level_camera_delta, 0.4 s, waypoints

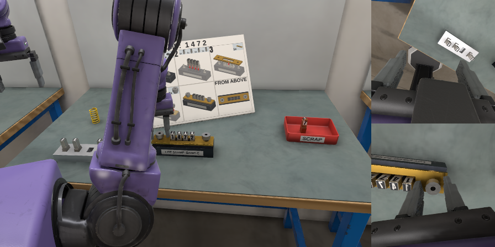R -106 453 701, 0 100 0, -99 0 -16, 37. L -475 270 702, 0 100 0, 97 0 25, 94. Camera 519, -3 52 86, 100 5 0

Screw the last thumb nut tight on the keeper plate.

R500499500501433499500 L500500500
